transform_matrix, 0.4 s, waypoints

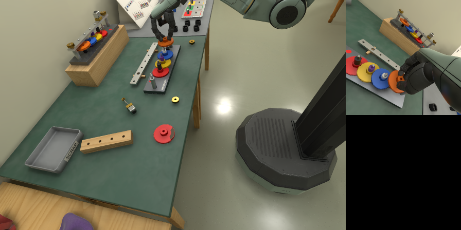R 691 -54 925, 5 -1 -100, 100 -2 5, 14, tips 19 37 149, 31 72 150, 8 69 150, -13 51 67. Base. Camera 448 664 1310, 24 -58 -78, -97 -20 -15
matrix: 0.022 0.999 0.049 0.691 1.000 -0.022 -0.009 -0.054 -0.008 0.049 -0.999 0.925; gripper: 0.014; thumb: 0.019 0.037 0.149; index: 0.031 0.072 0.150; middle: 0.008 0.069 0.150; ring: -0.013 0.051 0.067
base: 0.000 0.000 0.000

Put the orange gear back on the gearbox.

matrix: 0.022 0.999 0.049 0.688 1.000 -0.022 -0.008 -0.055 -0.007 0.049 -0.999 0.924; gripper: 0.000; thumb: 0.021 0.049 0.146; index: 0.030 0.065 0.149; middle: 0.008 0.064 0.148
